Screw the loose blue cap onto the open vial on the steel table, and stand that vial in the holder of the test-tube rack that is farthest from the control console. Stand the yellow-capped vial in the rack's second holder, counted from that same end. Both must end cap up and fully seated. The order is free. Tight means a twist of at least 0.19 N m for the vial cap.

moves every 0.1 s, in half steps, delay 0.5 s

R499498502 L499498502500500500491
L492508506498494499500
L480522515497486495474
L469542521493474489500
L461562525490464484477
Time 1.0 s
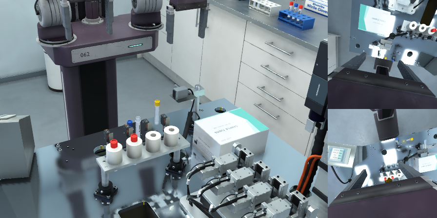C530 R450599526500600500587500549110e418539580 L522612561500600500413500451110e498541620

L457582527487456481500
L456598528485448480479
L457608529485444480500
L458614528485444477500
L464614525485444477500
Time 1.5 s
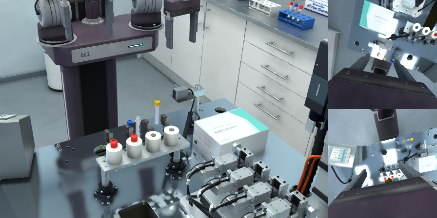C530 R450599526500600500587500549110e418539580 L516621565508600497423504436061e493538626

L469614524484444479500
L475604521486452483500
L482588516489462488500
L488564511492476494500
L495538506
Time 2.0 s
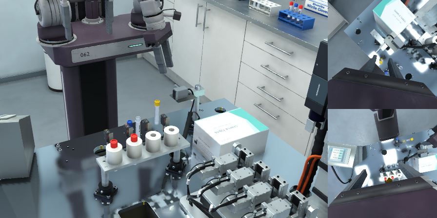C530 R450599526500600500587500549110e418539580 L506647571529596494459506409040e487538624

L499520504497498500500
R501498506 L499510504
L500506503
hold
L499500502
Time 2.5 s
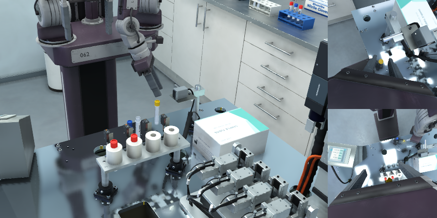C530 R450599525500600500587500549110e418539580 L501671575542591497492501400040e477552603

L499498502
hold
hold
hold
hold
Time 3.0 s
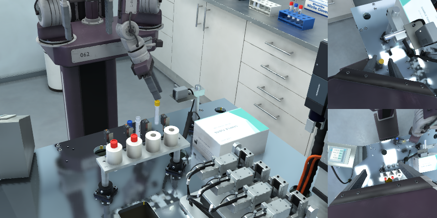C530 R450599526500600500587500549110e418539580 L501673575542591497492500400040e477553602

hold
L500498503
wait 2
L502510504
L502524504
L502532501
L502532501
L502524501
L500514503500500500500
L499506502
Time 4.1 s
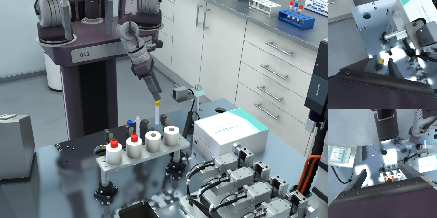C530 R450599526500600500587500549110e418539580 L501674575542591497492500400040e477553601

L499504502
hold
hold
hold
L500500503500500500460
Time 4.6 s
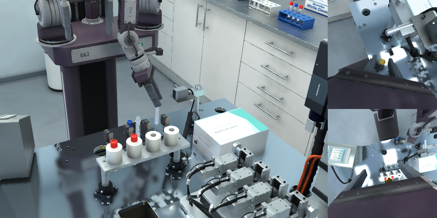C530 R450599526500600500587500549110e418539580 L501681575542591497492501400040e476559596

hold
hold
hold
L502498501
hold
hold
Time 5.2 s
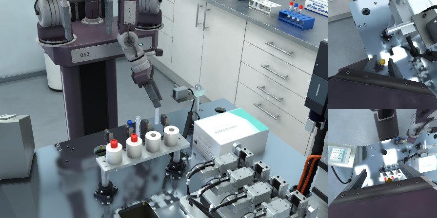C530 R450599526500600500587500549110e418539580 L501682575542591497492501400019e476559596

hold
L499476502
L498450499498502499500
L499428489500510500500
L501412480501518498500
L500406469501528498500
L498406459501534498500
L497408448501538498500
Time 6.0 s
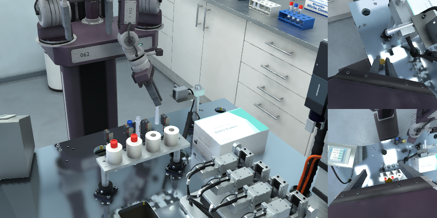C530 R450599526500600500587500549110e418539580 L501678575542591497492500400019e477555599

L498412441500538500500
L497416432500538500500
L498420428500538500500
L496424421498538499500
L494428417498538499500
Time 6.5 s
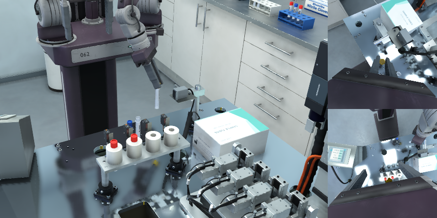C530 R450599526500600500587500549110e418539580 L501658568541591489473500404019e479544612

L495434412498540499500
L495442410498540499500
L496450405498538499500
L496460402498538499500
L497472398497538500500
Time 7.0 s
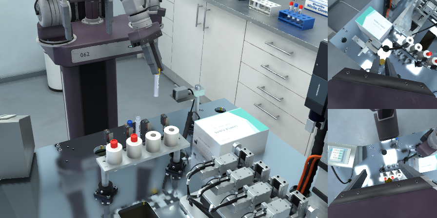C530 R450599526500600500587500549110e418539580 L500636550534591476442501418019e482540619

L496486395497538500500
L495508397497540500500
L496528402497538500500
L498548418496524499500
L499560439496512499500
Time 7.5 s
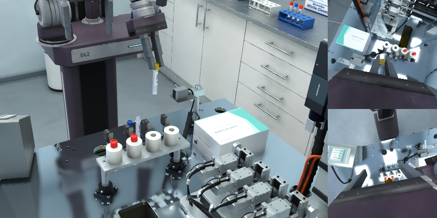C530 R450599526500600500587500549110e418539580 L498621523524591466416502446019e485548607

L498550465
L500532484
L499518494
L500510500500500500500
L499506502
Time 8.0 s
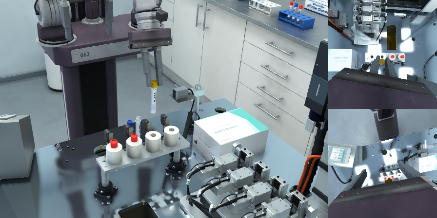C530 R450599526500600500587500549110e418539580 L498628498513591460404501472019e487569588

hold
hold
hold
hold
hold
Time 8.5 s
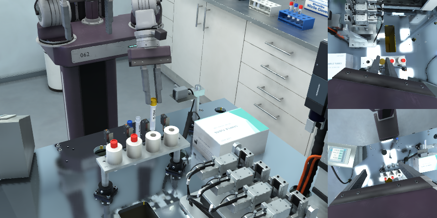C530 R449599526500600500587500549110e418539580 L497634494512590459404501473019e487574585

L502498504
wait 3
L502500504
L503504505
L505508504
L505508504
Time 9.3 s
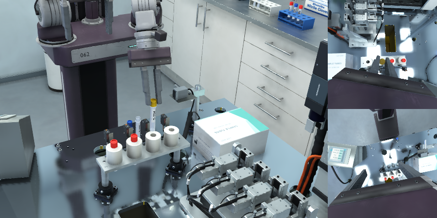C530 R450599526500600500587500549110e418539580 L497635494512591459404501473019e487573585

L502510504
L502510504
L500510503
L500510503
L500510503
L500508503
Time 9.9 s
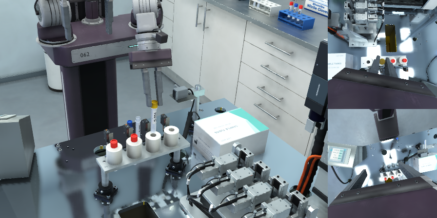C530 R450599526500600500587500549110e418539580 L498637494512591459404501473019e488573586

hold
hold
hold
L500518503
L500540503
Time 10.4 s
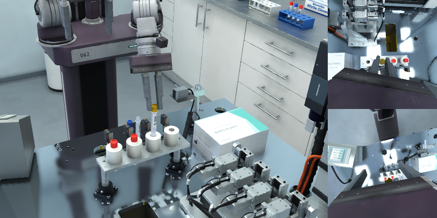C530 R450599526500600500587500549110e418539580 L498640494512591459404501473019e488573585

L502556501
L502560501
L500560503
L501552506
L501534506
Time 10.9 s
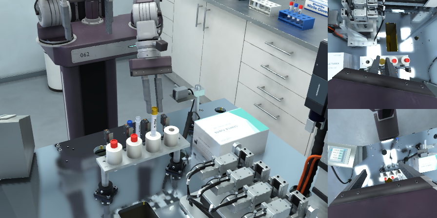C530 R449599526500600500587500549110e418539580 L498645494512591460404501473019e488574585

L500518503
L502506504
L502502504500500500517
hold
hold
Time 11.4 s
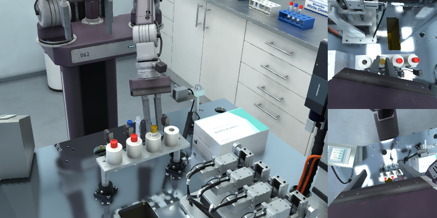C530 R449599526500600500587500549110e418539580 L498658494512591459404501473019e488578583

hold
hold
hold
L498480512
L494456523
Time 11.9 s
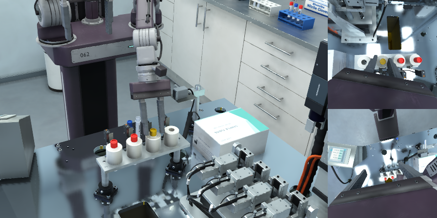C530 R450599526500600500587500549110e418539580 L498660494512591459404501473036e488579583

L488434542502500501500
L483424561506502502504
L472424589512506502500
L462434614517510504500
L457460633519510505500
L457490642522510505500
L457522642522510505500
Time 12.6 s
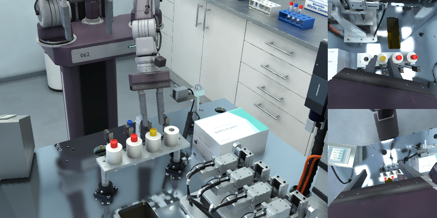C530 R450599526500600500587500549110e418539580 L497650500512591460404501474036e487566590

L457546636523512504500
L457570626523512504500
L462588617523510504500
L467604602522510502500
L472614589522510502500
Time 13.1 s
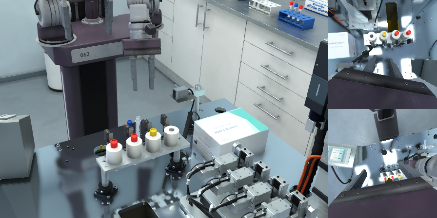C530 R449599526500600500587500549110e418539580 L487640531506596472402501482040e484546609

L478620573520510504500
L484618557517510504500
L490606536512506502500
L496588520
L498558509
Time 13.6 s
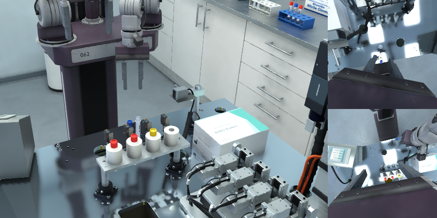C530 R450599526500600500587500549110e418539580 L477663561502599489400501492040e480548607

L501534506
L500516503
L500508503
L499504502
hold
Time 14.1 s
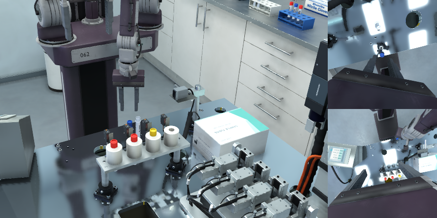C530 R450599526500600500587500549110e418539580 L474690571500600501400500497040e477563592

hold
hold
hold
L502512501
L502526501500502500500
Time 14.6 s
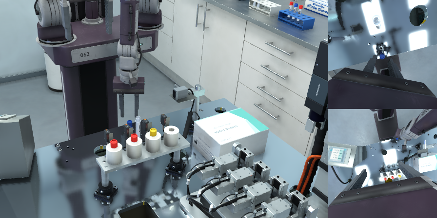C530 R450599526500600500587500549110e418539580 L474694571500600500400500497040e477566591

L502534501
L503534503
L503526503
L502514504
L500506503
L499504502
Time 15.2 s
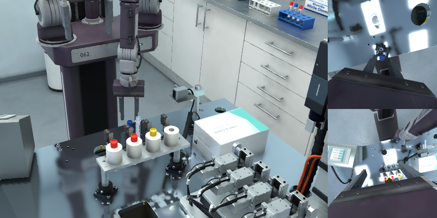C530 R450599526500600500587500549110e418539580 L474698571500600500400500498040e476568589

hold
hold
hold
L502500501500500500460
hold
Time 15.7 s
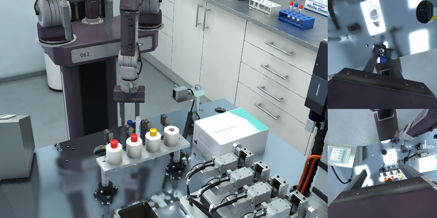C530 R450599526500600500587500549110e418539580 L474703571500600500400500498040e476574586

hold
hold
hold
hold
hold
L500474503
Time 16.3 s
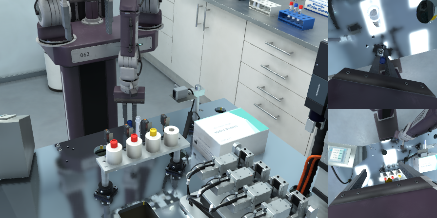C530 R450599526500600500587500549110e418539580 L474704571500600500400500498019e476574586

L502450501
L502434501500494500500
L503430503500486500500
L503440503500476500500
R503500503500502500495 L503454500500468500500
R514510512508508499500 L503464500503462500500
R526522522519516495484 L503470500502460501500
R537542531529524493500 L503472500500462500500
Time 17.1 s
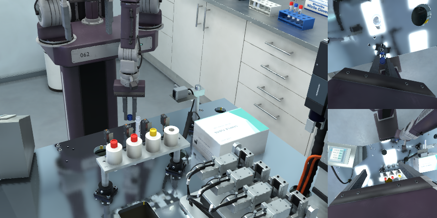C530 R450599526500600500587500549110e418539580 L474695571500600500400500496019e477566590

R545562537539532491485 L504472501500462500500
R551582542549542489500 L504472501500462500500
R554596545557548488485 L503472500500462500500
R554604545561552486500 L504470498500462500500
R552606541563552484485 L504470498500462500500
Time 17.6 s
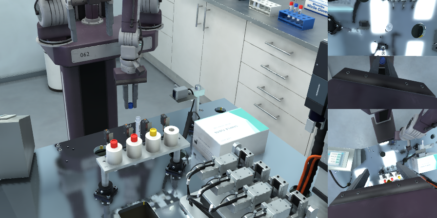C530 R453602529502600509591494542094e421541576 L475682571500600500407500464019e479556598

R550606537561554483500 L504472498500462500500
R548606533561554486497 L506472499500462500500
R547606528561554486500 L506470499500462500500
R545606524560554485500 L507472501500462500500
R539604519558552486500 L508472499500462500500
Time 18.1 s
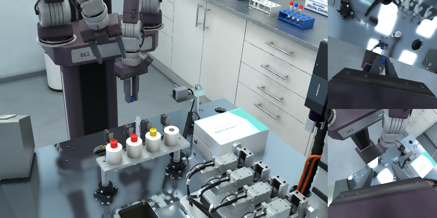C530 R467626539524583550597475495051e425553558 L476675570500600500425500434019e480551603

R533600514554548488500 L507472498500462500500
R525588511542538491500 L507472498500462500500
R518574507528528495500 L508472499502462501500
R510554503513516497500 L510474498502462501500
R506534502 L511474496500462500500
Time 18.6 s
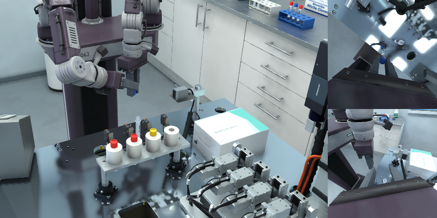C530 R478651546557547567581481444046e425573543 L478668569500600499449499414019e481548606

R503518503 L511474496500462500500
R500510503 L511474496500462500500
L514474493500462500500
R500502503 L515476492501462498500
R500500503 L516478493501462498500
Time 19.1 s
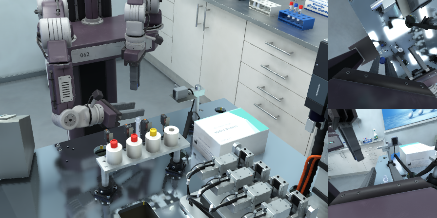C530 R484673548579520558560500420046e423602534 L480661568499600500486500401019e483545611

L516478493498462499500
L518480491498462499500
L519482493500462500500
L520484491500462500500
L522486490500462500500
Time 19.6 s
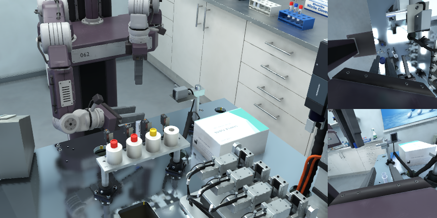C530 R485676548579521558559500419046e423604534 L483654566500600500521500402019e485543613

L522488490500462500500
L525492489500462500500
L525496489498462499500
L523500488498462499500
L522504490500466500500
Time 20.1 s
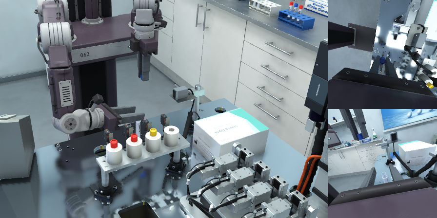C530 R485676548579521558559500419046e423604534 L488649563500600500554500416019e487543614

L519504490500470500500
L514504493498478499500
L507502498498486499500
L504500501
L503500503500496500500
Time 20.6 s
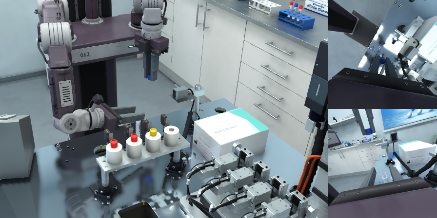C530 R485676548579521558559500419046e423604534 L494648559500600500579500439019e490545612

L502500501
hold
hold
hold
hold
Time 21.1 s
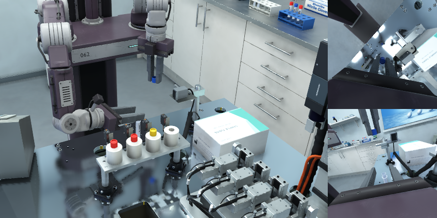C530 R485676548579521558559500419046e423603534 L497649558500600500587500451019e491545611

hold
R499498504
hold
R500496503
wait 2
R500500503
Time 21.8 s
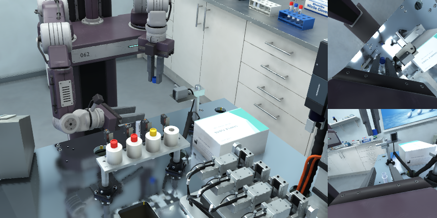C530 R484676548579521558559500419046e423603534 L497650558500600500588500452019e491545610

R506506505500500500503
R514516509
R515532510500500500495
R508546506
R502554504502500501491
R500554503
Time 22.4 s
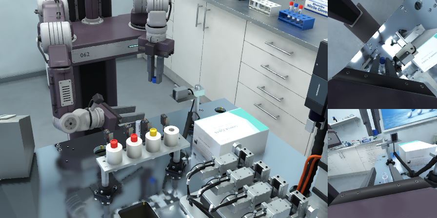C530 R484675548579521558559500419046e423603534 L497650558500600500588500452019e491545610

R500546503
R499532502
R499518502
R502510501
R502506501
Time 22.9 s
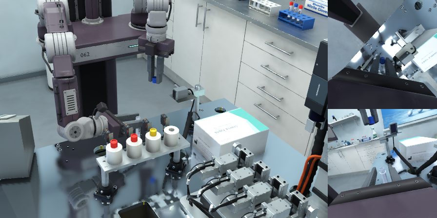C530 R487686550578520559560501420040e425616536 L497650558500600500588500452019e491545610

hold
hold
R500500503500500500460
hold
hold
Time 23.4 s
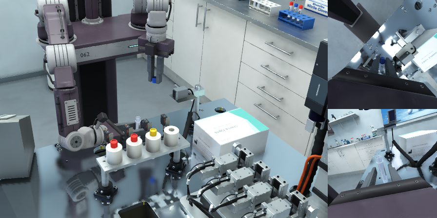C530 R487693550579521558560501420040e425622537 L497650558500600500588500452019e491545610

hold
hold
hold
hold
hold
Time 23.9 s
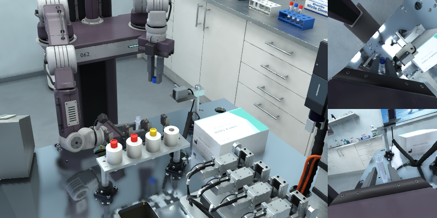C530 R487694550579520558560501420022e425623537 L497650558500600500588500452019e491545610

L488506493
L474516484
L465534476
L465550473
L466564475
L470570477
L474568481
L477558486
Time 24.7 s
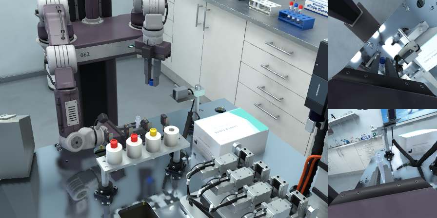C530 R487694550579521558559501420015e425622537 L493653554500600500588500452019e489548606

L485540493
L491524498
L496512499500500500500
L498506499
hold
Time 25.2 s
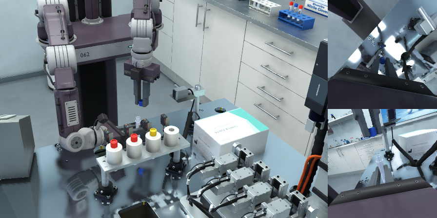C530 R487694550579521558559501420015e425622537 L486669549500600501588500452019e486557597

L500502503
hold
hold
hold
L500500503
